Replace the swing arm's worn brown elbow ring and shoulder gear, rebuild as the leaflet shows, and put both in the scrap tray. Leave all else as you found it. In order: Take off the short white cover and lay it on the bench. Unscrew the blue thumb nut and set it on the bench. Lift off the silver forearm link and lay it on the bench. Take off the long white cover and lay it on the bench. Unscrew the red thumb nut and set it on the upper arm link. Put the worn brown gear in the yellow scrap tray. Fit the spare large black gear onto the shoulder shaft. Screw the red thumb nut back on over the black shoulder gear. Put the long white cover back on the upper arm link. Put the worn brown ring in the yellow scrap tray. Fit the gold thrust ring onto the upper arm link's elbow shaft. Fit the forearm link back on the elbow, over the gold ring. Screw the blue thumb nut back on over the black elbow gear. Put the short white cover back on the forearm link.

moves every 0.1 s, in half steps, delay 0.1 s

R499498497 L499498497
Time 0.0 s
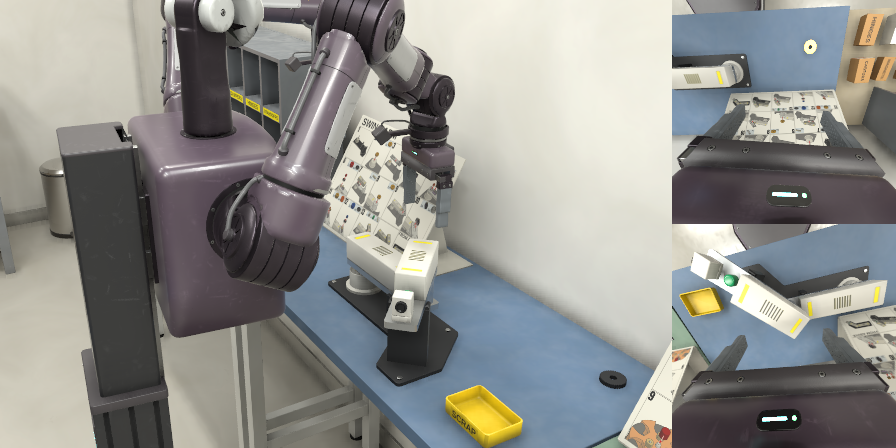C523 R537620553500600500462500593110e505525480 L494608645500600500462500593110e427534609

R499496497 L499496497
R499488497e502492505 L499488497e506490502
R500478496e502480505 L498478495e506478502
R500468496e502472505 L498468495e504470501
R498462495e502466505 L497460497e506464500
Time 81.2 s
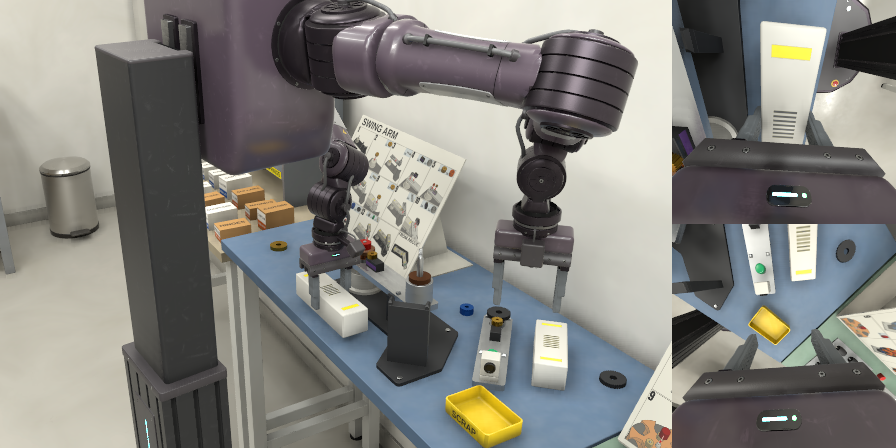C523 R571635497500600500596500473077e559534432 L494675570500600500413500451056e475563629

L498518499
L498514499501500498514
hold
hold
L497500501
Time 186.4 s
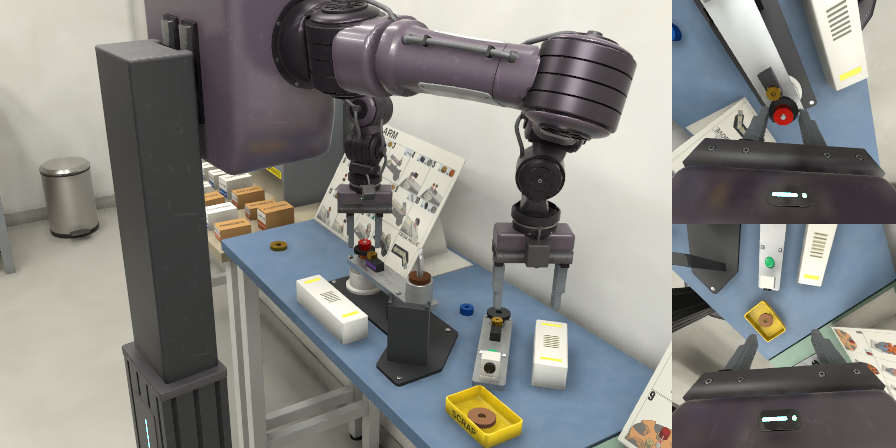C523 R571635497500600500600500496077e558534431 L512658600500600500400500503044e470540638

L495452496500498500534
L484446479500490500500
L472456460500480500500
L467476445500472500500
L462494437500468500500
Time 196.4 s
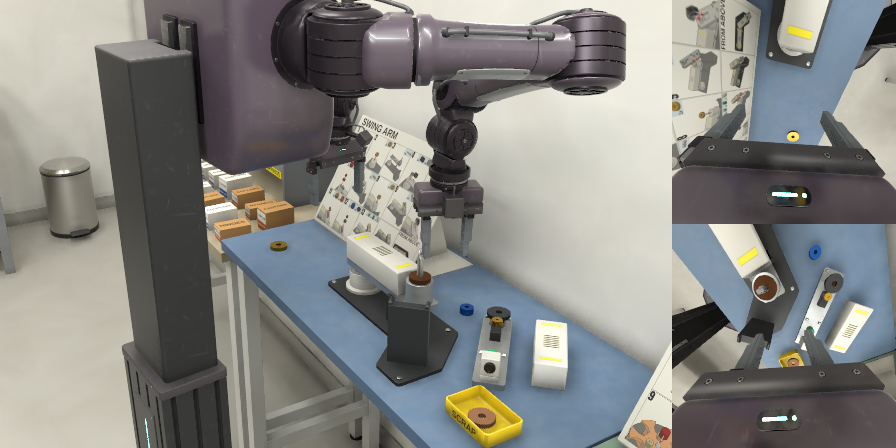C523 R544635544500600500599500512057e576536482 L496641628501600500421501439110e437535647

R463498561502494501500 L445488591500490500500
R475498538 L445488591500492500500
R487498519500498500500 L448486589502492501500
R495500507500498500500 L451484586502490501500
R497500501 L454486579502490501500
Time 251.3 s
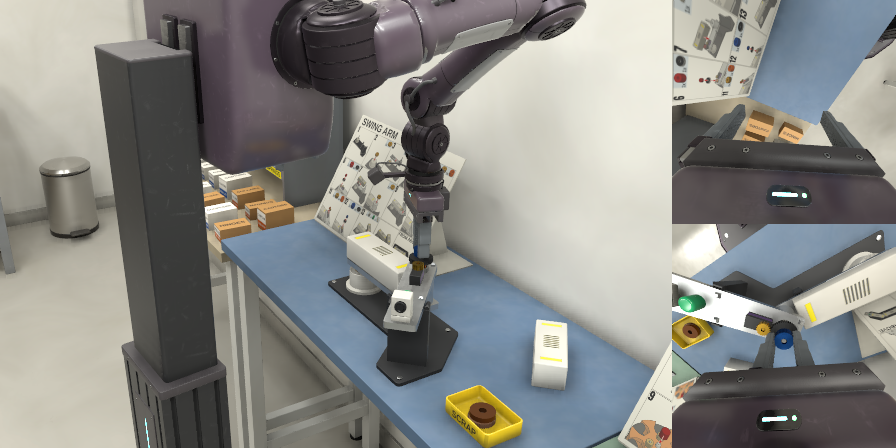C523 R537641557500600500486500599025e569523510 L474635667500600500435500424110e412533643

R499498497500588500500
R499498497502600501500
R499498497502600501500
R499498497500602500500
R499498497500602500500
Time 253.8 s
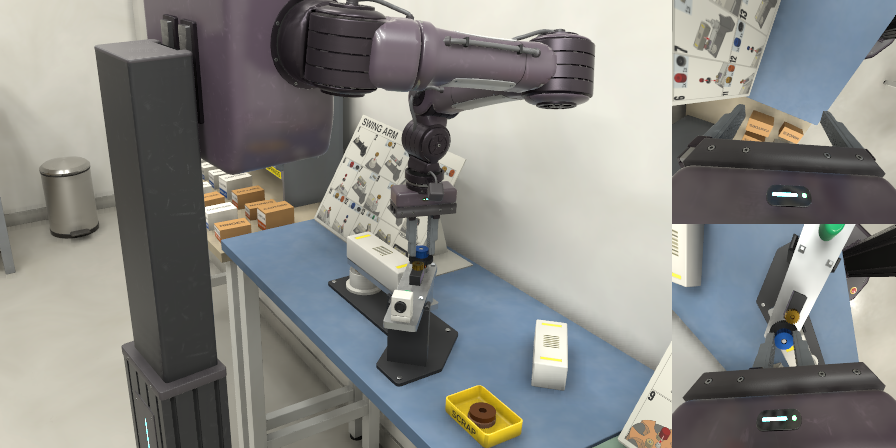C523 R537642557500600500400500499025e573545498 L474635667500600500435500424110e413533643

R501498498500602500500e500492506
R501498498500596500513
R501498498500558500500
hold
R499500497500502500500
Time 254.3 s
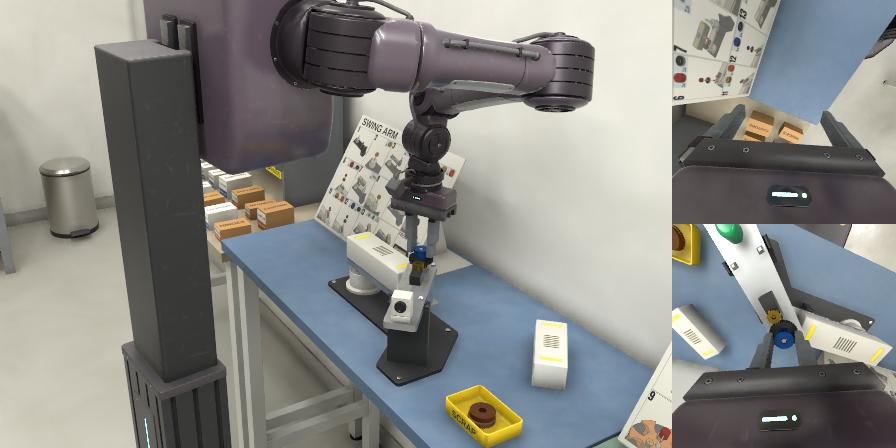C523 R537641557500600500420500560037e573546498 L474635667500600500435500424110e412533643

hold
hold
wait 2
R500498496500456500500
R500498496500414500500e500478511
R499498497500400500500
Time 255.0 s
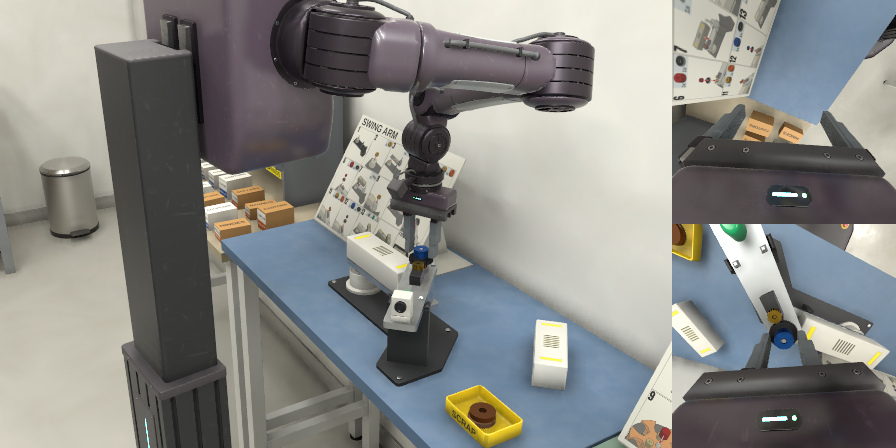C523 R537642557500600500412500548038e573545499 L474635667500600500435500424110e412533643

R499498497500398500500
R499500497502400501500e500472511
R501500498502400501500
R501498498501398498500
R500498496501398498500
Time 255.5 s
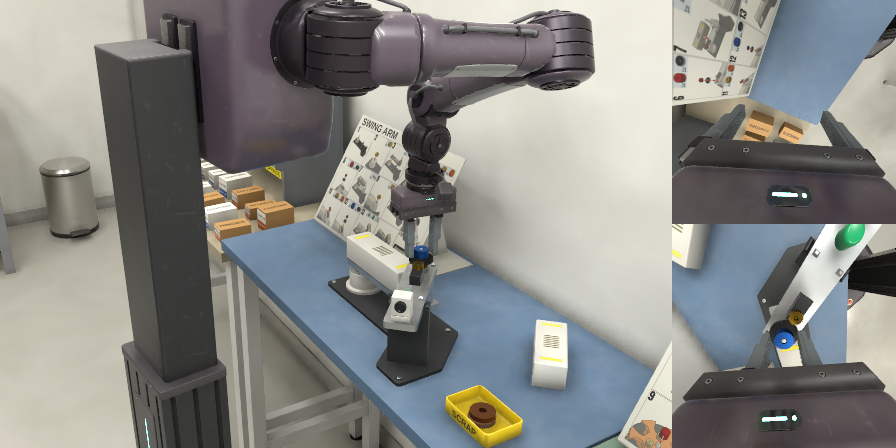C523 R537642557499600500411500455038e573538502 L474635667500600500435500424110e413533643

R499498497500400500500e496474518
R499498497500398500500
R499498497500398500500
R500498496500400500500e490472520
R501500496500400500500
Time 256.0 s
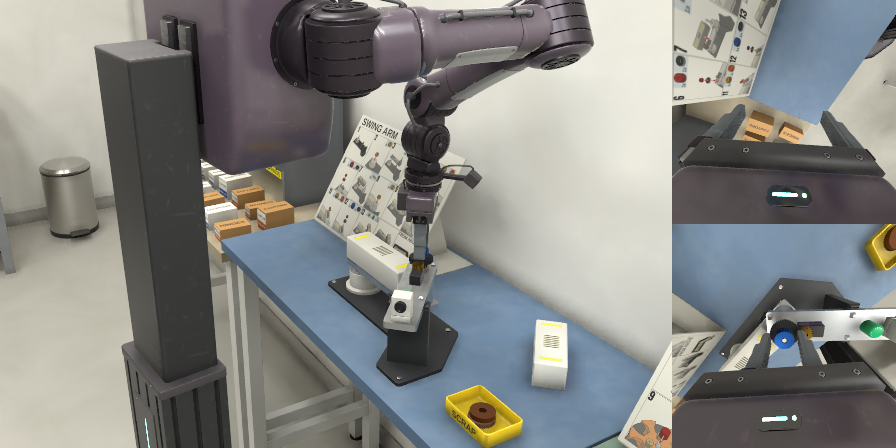C523 R537642557500600500489500401038e572531505 L474635668500600500435500424110e412533643

R499498497500398500500
R499498497500398500500e497488508
R500500496502400501500
R501500496502400501500e500502500
R501498498500398500500
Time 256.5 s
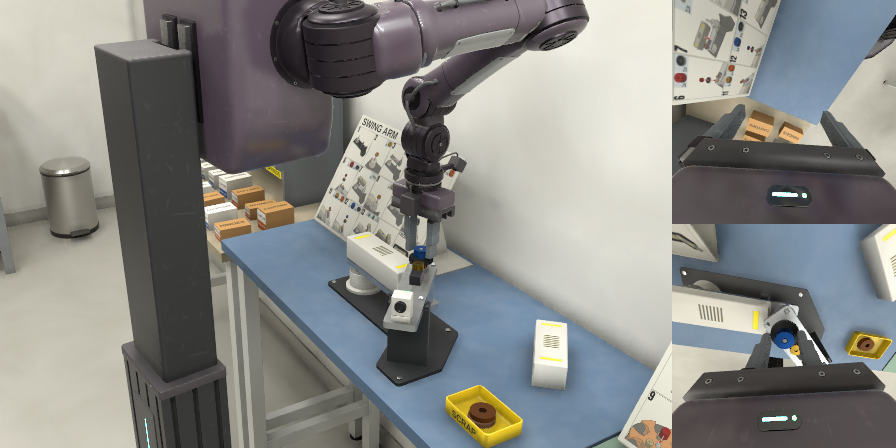C523 R537642557500600500576500435038e570526509 L474635668500600500435500424110e413533643

R499498497500398500500e499504504
R499498497501398498500
R500500496500400500500e499504502
R499498497500400500500
R499500497500398500500e500506500
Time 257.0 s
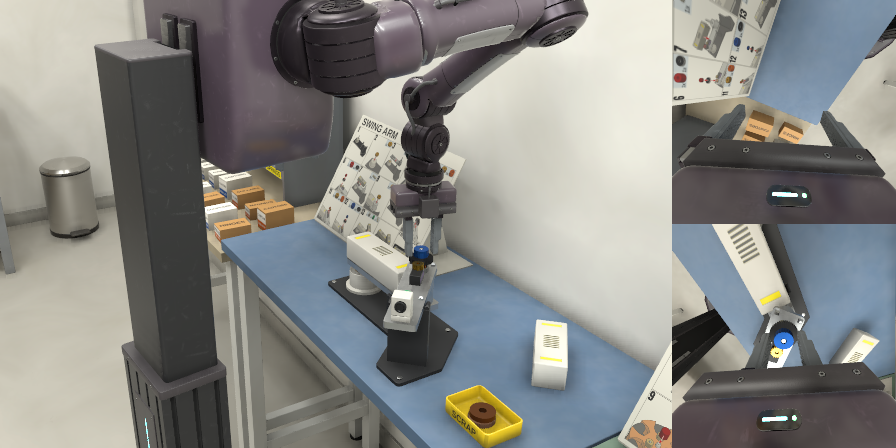C523 R537642557500600500596500527038e570525509 L474635668500600500435500424110e413533643

R499498497500404500500
R500500496500442500500
hold
hold
R499498497500500500462
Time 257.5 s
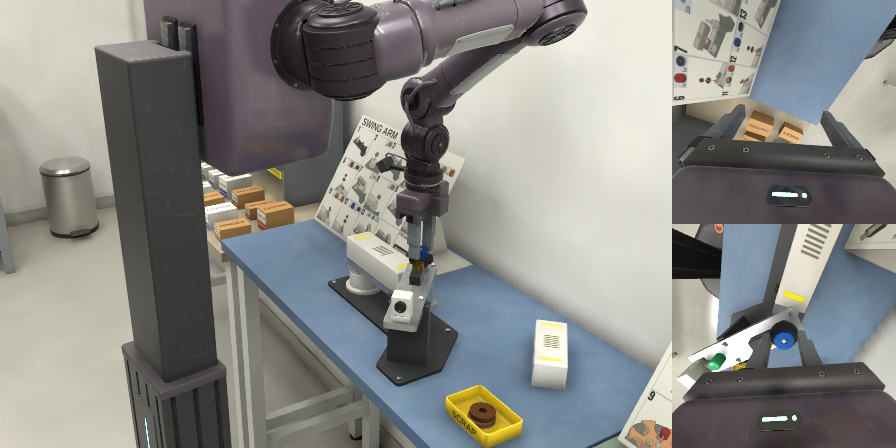C523 R537642557500600500560500580038e569525510 L474635667500600500435500424110e412533643

hold
hold
hold
hold
hold
hold
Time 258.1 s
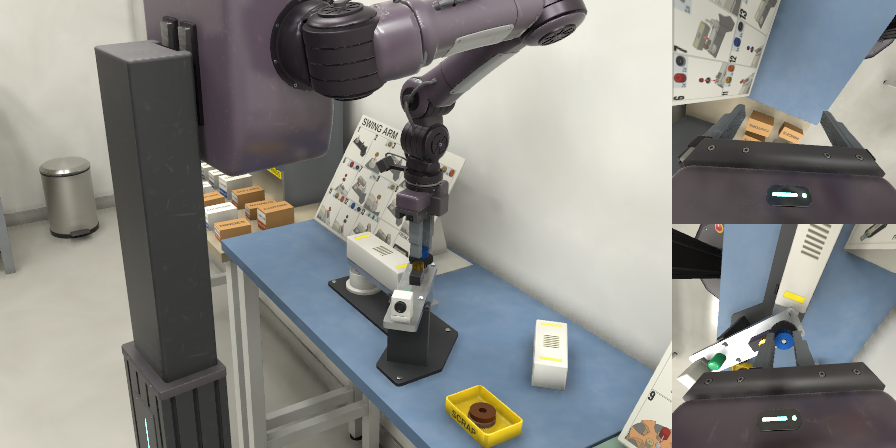C523 R537642557500600500560500580025e569524510 L474635667500600500435500424110e412533643

hold
R501500496502544501500
R501500496502588501500
R499500497500600500500
R499500497502600501500
R499500497502602501500
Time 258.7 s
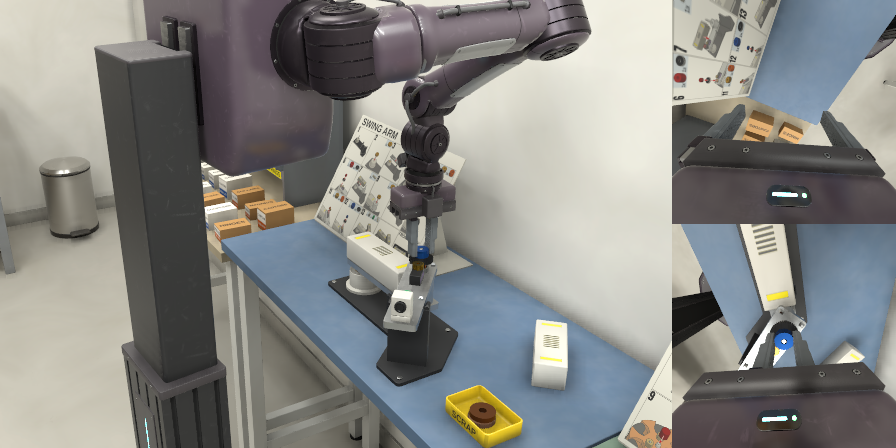C523 R537642557500600500595500530025e571529507 L474635667500600500435500424110e412533643

R499500497500602500500
R499500497502602501500
R499500497502602501500e502524490
R499500497500602500500
R499500497500600500500
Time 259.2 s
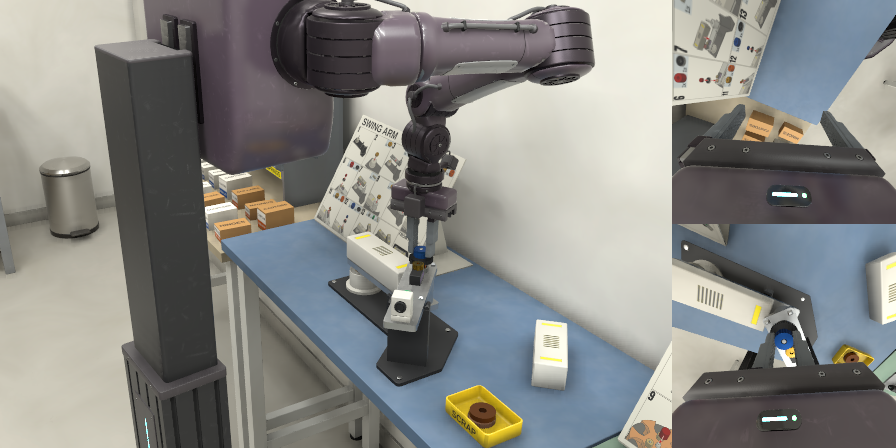C523 R537642557500600500578500437025e573537502 L474635668500600500435500424110e412533643

R497500497502600501500
R497500497502602501500
R499500497500602500500e501520492
R499500497500602500500
R497500497500602500500e499502502
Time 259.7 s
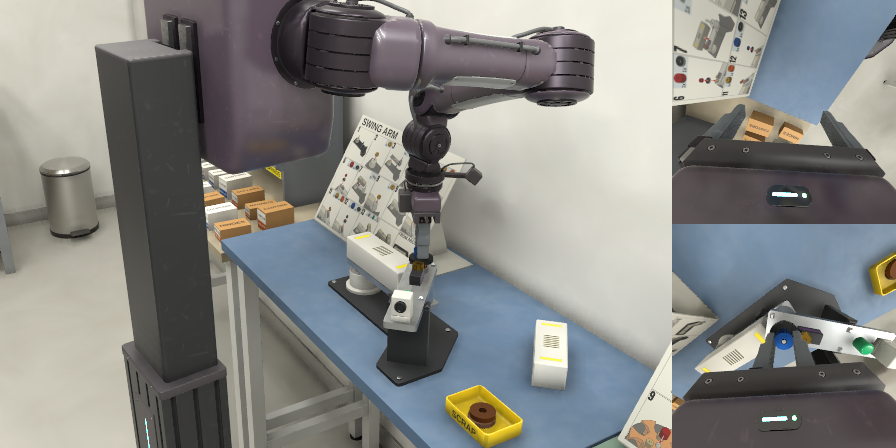C523 R537642557500600500491500400025e573544499 L474635667500600500435500424110e413533643

R498500499502600501500
R498500499500600500500e499504502
R498500499500602500500e500494506
R498500499500602500500
R498500499500602500500e499502502
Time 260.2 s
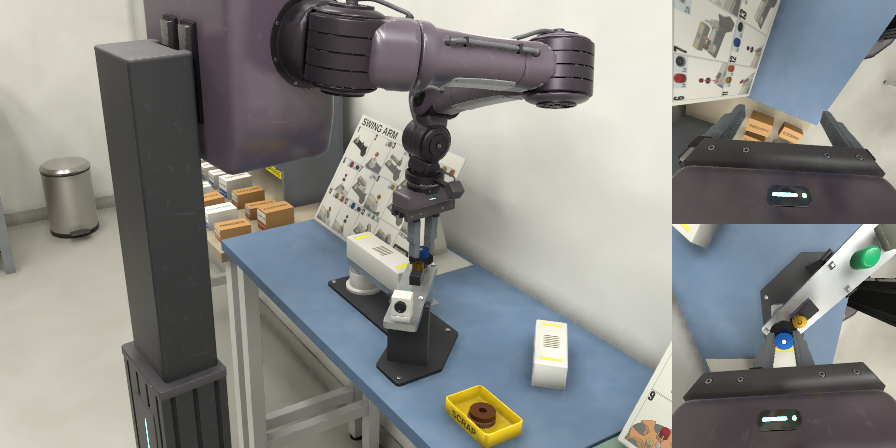C523 R537642556500600500412500452025e573545499 L474635667500600500435500424110e413533643

R498500499501602498500e500496504
R498500499500600500500
R500500500502600501500e498518493
R501500498501594498513
R501500498500558500500
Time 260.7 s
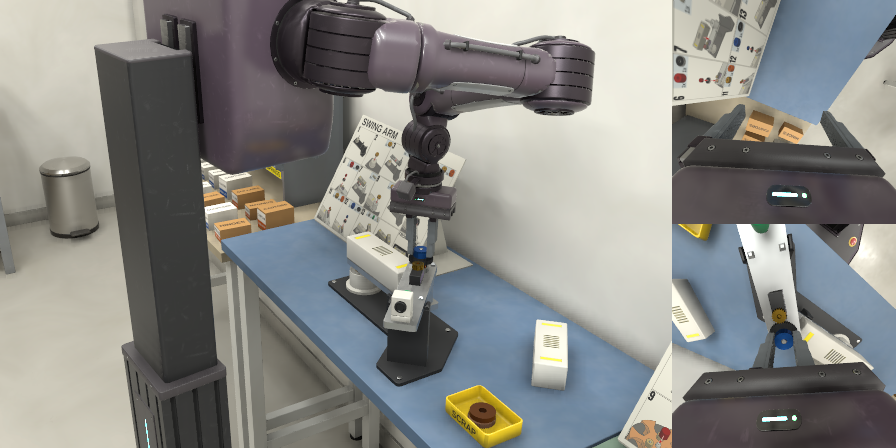C523 R537642557500600500411500545025e573547498 L474635667500600500435500424110e413533643

R501500498502520501500
hold
hold
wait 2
R499498497
hold
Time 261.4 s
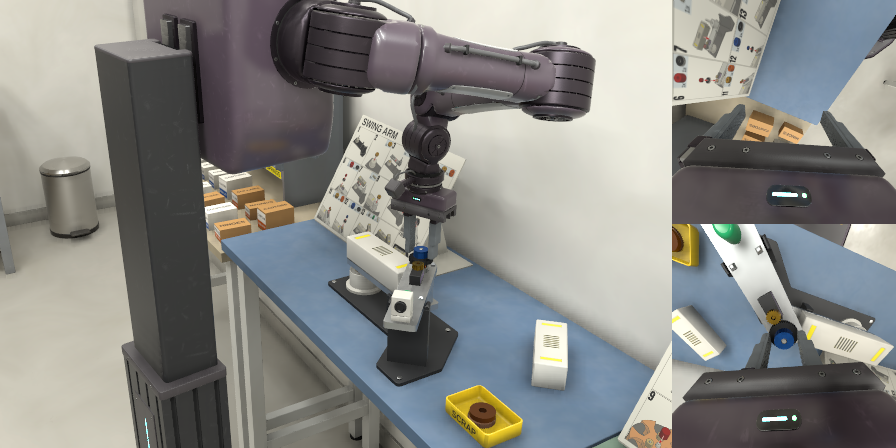C523 R537642557500600500420500560038e573549497 L474635667500600500435500424110e413533643

hold
hold
R499498497500456500500
R499498497500414500500e501476513
R499500497501400498500
R500500496501398498500
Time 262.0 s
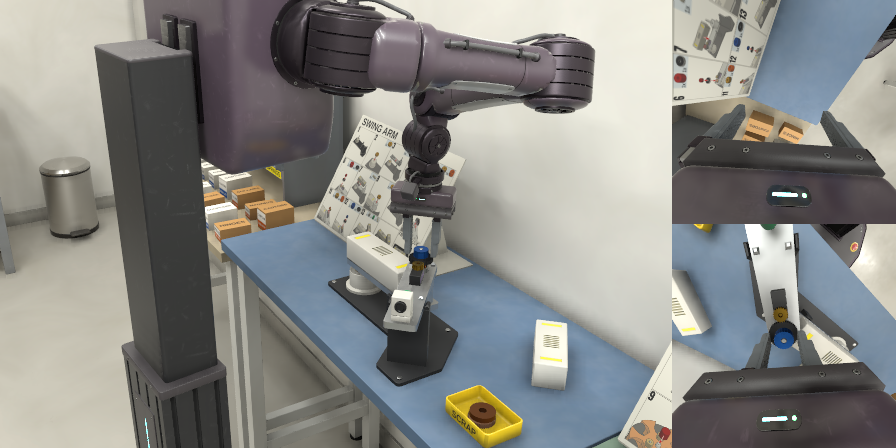C523 R537642557500600500402500522038e573546498 L474635667500600500435500424110e413533643

R500498496500398500500
R501498498500400500500e500476513
R500500496500400500500
R499498497500398500500
R499498497500398500500e495472519
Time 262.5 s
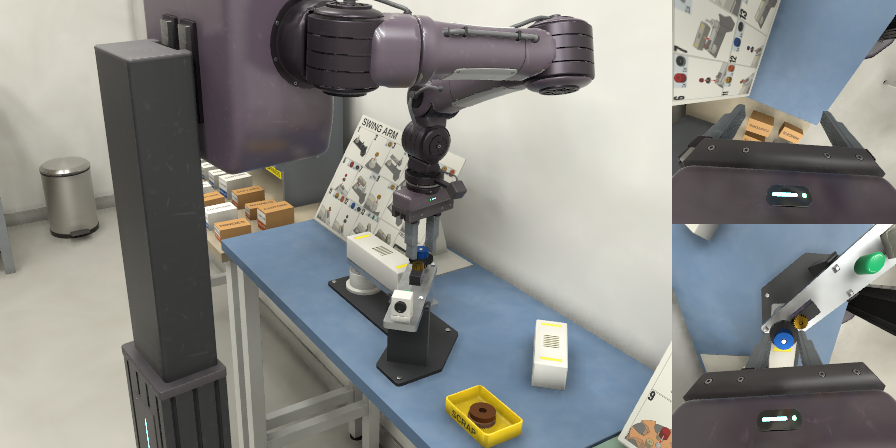C523 R537642557500600500428500431038e573540501 L474635667500600500435500424110e413533643

R499498497500398500500
R501498498501398498500
R500500496500400500500
R500500496500400500500e494472517
R499498497500398500500
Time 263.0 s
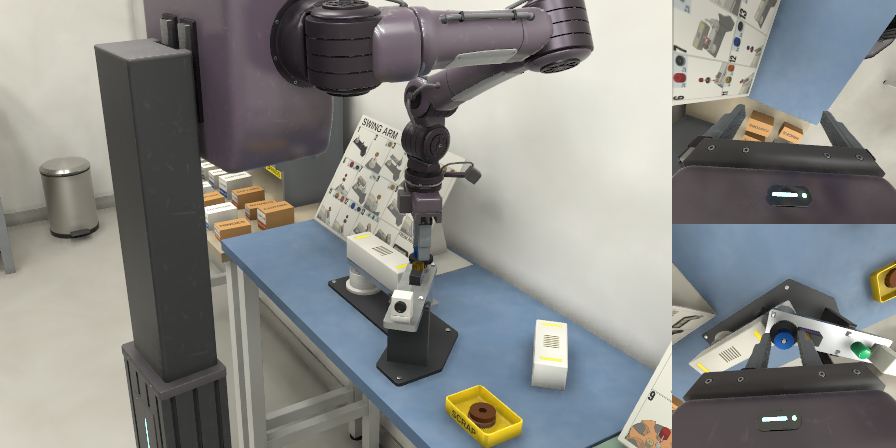C523 R537642557500600500517500402038e572533505 L474635667500600500435500424110e413533643

R499498497500398500500
R499498497502400501500
R500498496500400500500e495488509
R501498496500398500500
R501500498500398500500e499500504
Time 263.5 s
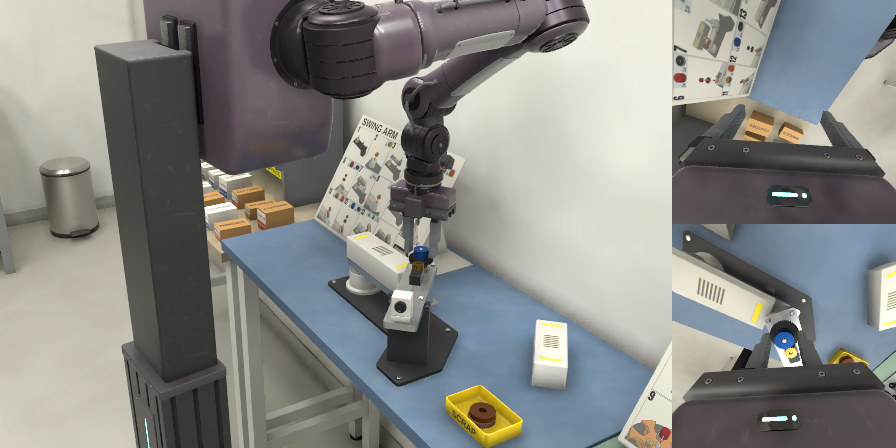C523 R537642557500600500592500460038e570527508 L474635667500600500435500424110e412533643

R498498499500400500500
R500500496500400500500e499504502
R499498497502398501500
R500500496500398500500e503506497
R499498497500406500500
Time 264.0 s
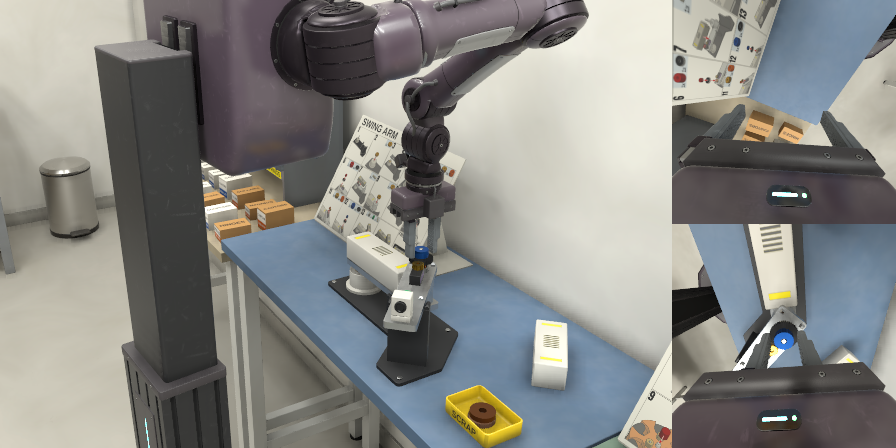C523 R537642557500600500584500554038e570525509 L474635667500600500435500424110e412533643

R499500497500444500500
R501500498500480500500
hold
R500498496500502500462
R500498496
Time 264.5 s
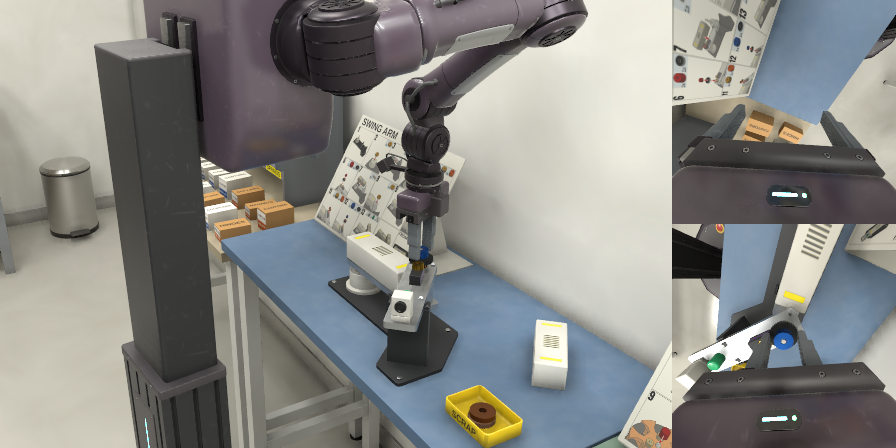C523 R537642557500600500560500580038e570525510 L474635668500600500435500424110e413532643

hold
hold
hold
hold
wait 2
R499500497500544500500
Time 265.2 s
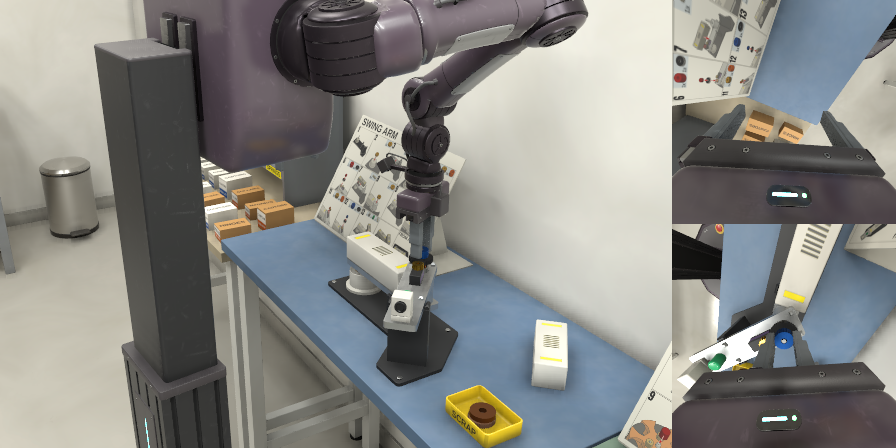C523 R537642557500600500560500580025e570525509 L474635667500600500435500424110e413532643

R499500497500590500500
R499500497502604501500
R499500497502604501500
R499500497500604500500
R499500497500604500500
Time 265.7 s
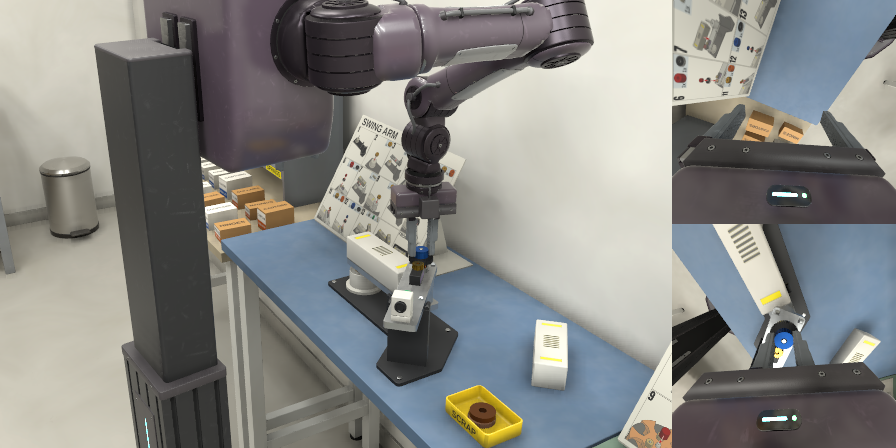C523 R537642557500600500600500508025e572532505 L474635667500600500435500424110e413532643

R499500497500604500500e504524489
R499500497500604500500
R499500497500604500500
R499500497500606500500
R499500497500606500500
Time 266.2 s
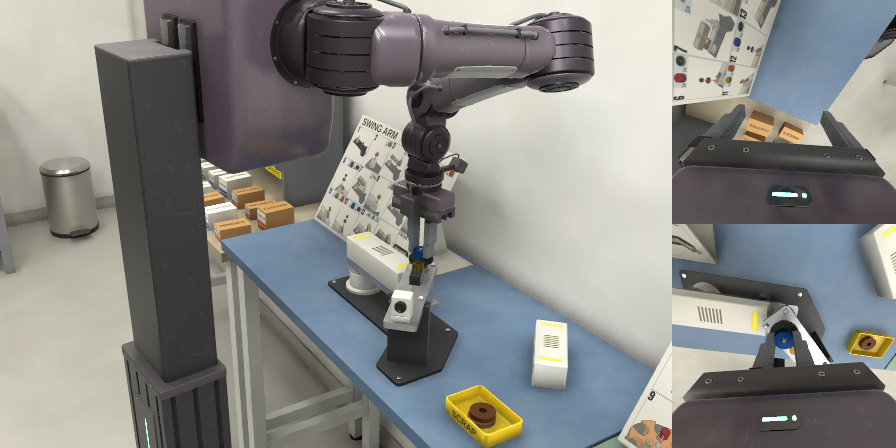C523 R537642557500600500560500420025e573539501 L474635668500600500435500424110e413533643

R499500497500604500500e501520492
R499500497500604500500
R499500497500604500500e500514496
R499500497500604500500e499502502
R499500497500604500500e499502502
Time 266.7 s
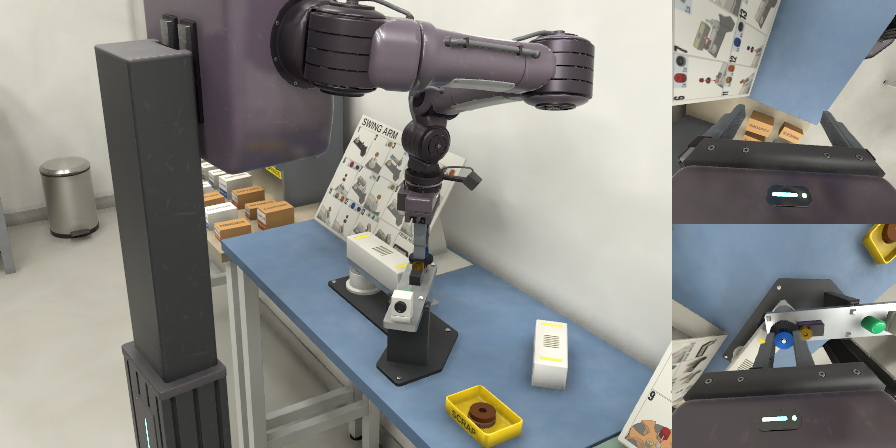C523 R537642557500600500455500411025e573545499 L474635667500600500435500424110e413533643

R499500497500604500500e500494504
R499500497500606500500
R499500497500604500500e497510501
R499500497500604500500e500494504
R499500497500606500500
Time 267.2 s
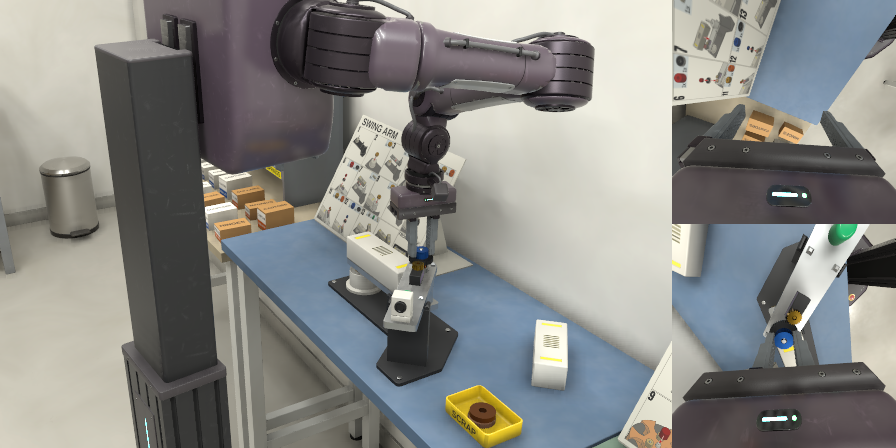C523 R537642557500600500402500481025e573546498 L474635667500600500435500424110e413533643

R499500497500600500500
R501500496500564500500
R500500496500524500500e500500500
hold
hold
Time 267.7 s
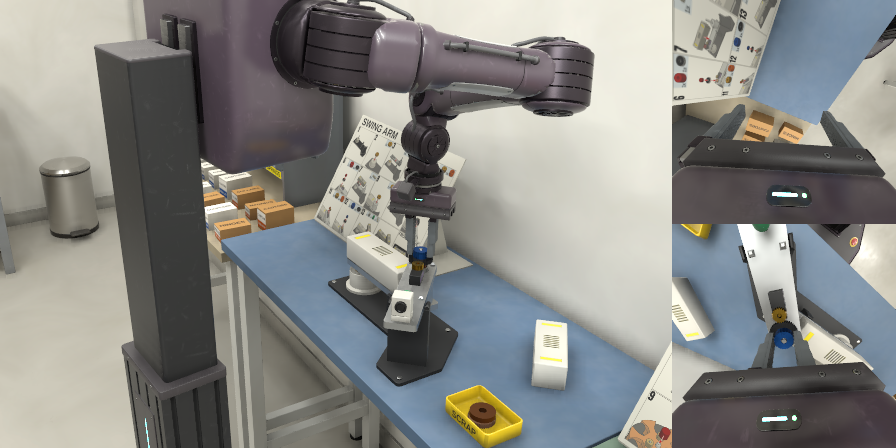C523 R537642557500600500407500537027e573547498 L474635667500600500435500424110e412533643

R500500496500502500517
hold
hold
hold
hold
R501498498
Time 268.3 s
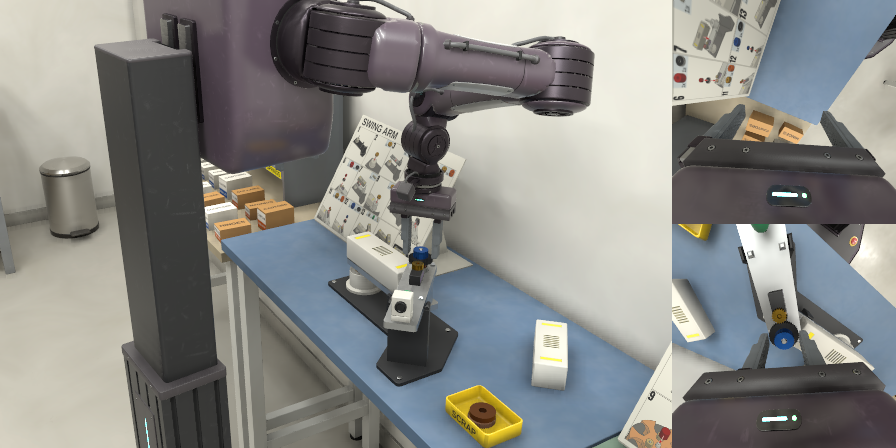C523 R537642557500600500407500538044e573547498 L474635667500600500435500424110e413533643

hold
hold
hold
R499472497e504468508
R502446494502498501534e508440503
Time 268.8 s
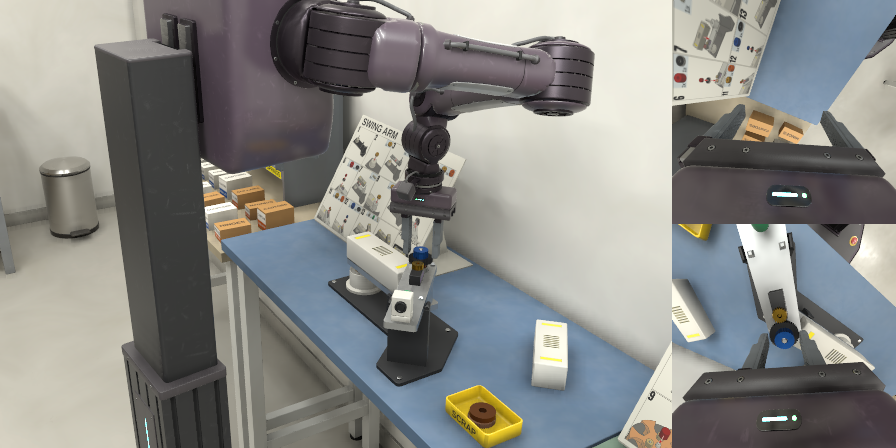C523 R537640557500600500407500538044e573544498 L474635667500600500435500424110e413533643

R523438485e511428483
R547448471500498500500e512444462
R570482462500496500500e511470440
R583518454500496500500
R588532452500496500500
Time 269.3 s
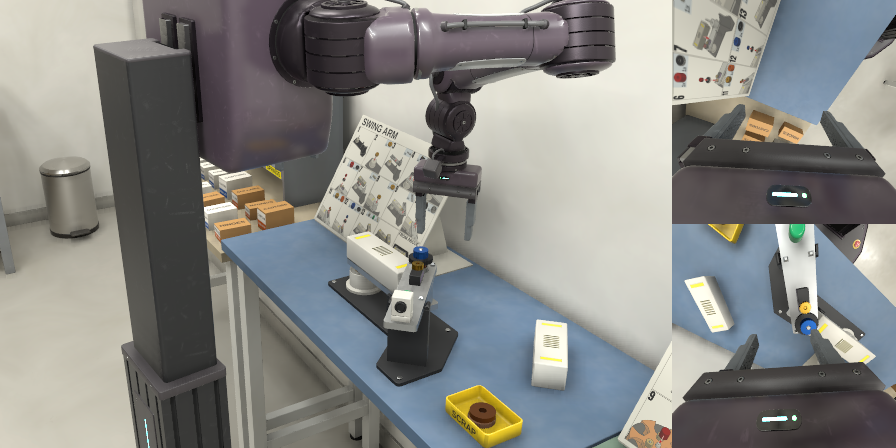C523 R549631550500600501406500535078e576533490 L474635667500600500435500424110e413532643

R588534453500494500500
R586534453500494500500
R584534452500496500500
R584532452500496500500
R584536452501496498500
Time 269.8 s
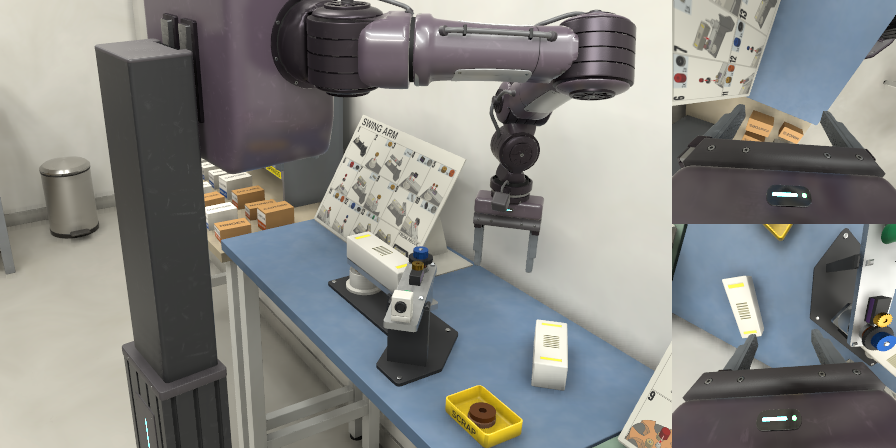C523 R573641538499600500405499531078e576535473 L474635667500600500435500424110e413533643

R580548457501496498500
R570560462500496500500
R551570472500496500500
R530574481
R512556492
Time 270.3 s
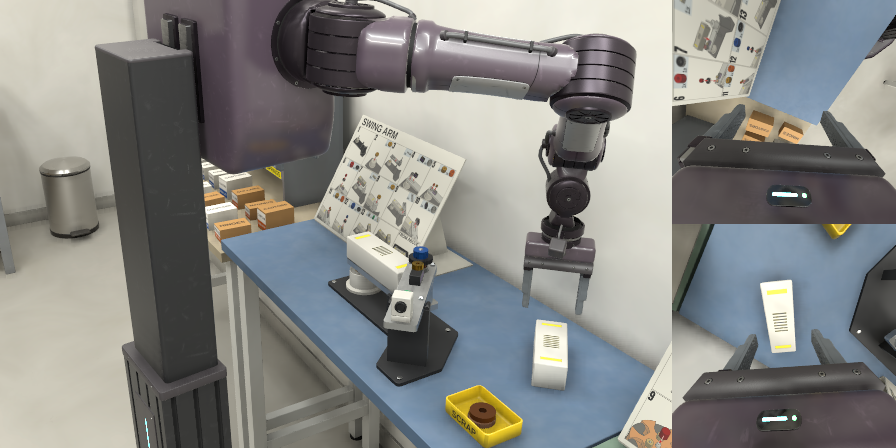C523 R592657528499600500404499527078e575541470 L475635667500600500435500424110e413533643

R501530496
R498510499501500498500
hold
hold
hold
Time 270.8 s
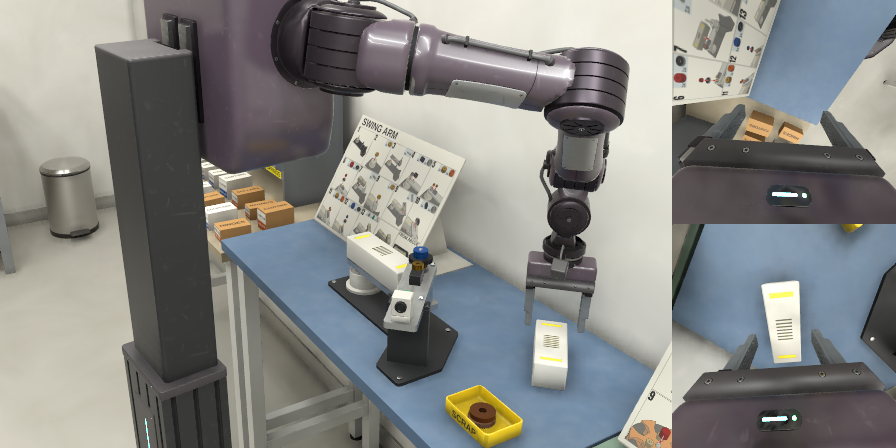C523 R593664528500600500404500527078e575546473 L474635667500600500435500424110e412533643

R500522500
R499544502e499524532
R497556501e496530535
R500554500e493534530
R497544497
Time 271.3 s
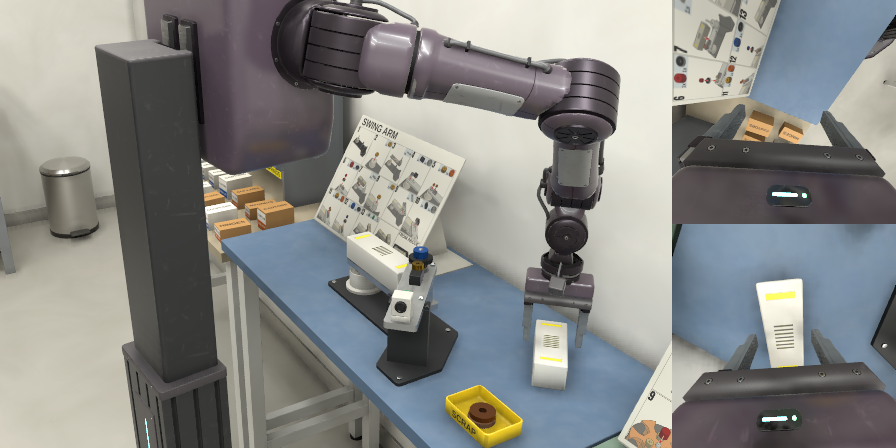C523 R593673528500600500404500527078e574550477 L474635667500600500435500424110e412533643

R497528497
R499512497
R499504497
hold
R499498497500500500460
R499498497500500500460
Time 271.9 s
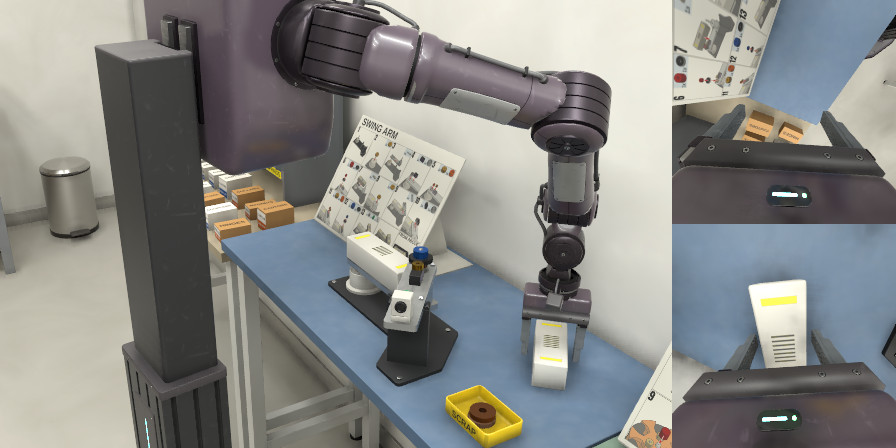C523 R593679528500600500404500527078e573555480 L474635667500600500435500424110e412533643

R499498497500500500460
R499498497500500500460
R499498497500500500460
R501498498501500498490
R501498498501500498490
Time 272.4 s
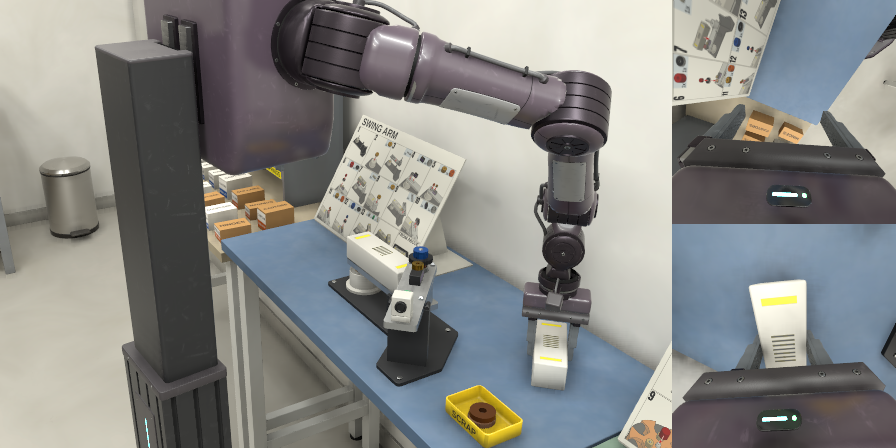C523 R593679528500600500404500527055e573555480 L474635667500600500435500424110e412533643

R499500497500500500490
R499500497
hold
hold
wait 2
R499472497
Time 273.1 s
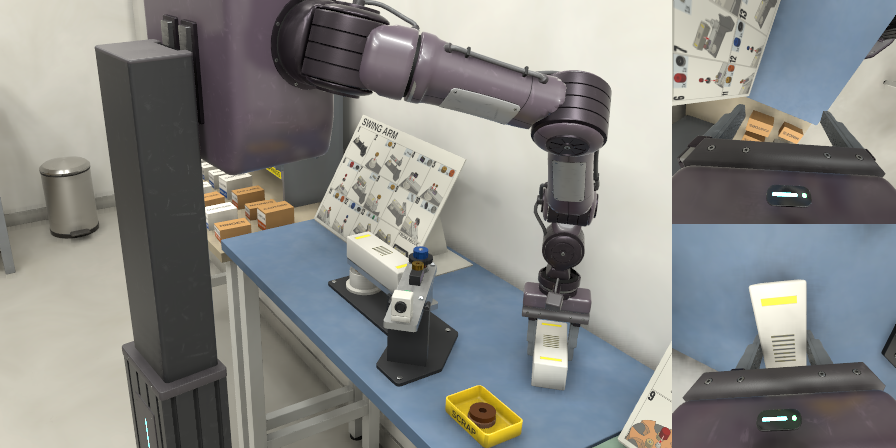C523 R593679528500600500404500527055e573555480 L474635667500600500435500424110e412533643

R499442497
R496416499
R487402500e509444471
R475398506e505444474
R458404510e502454477
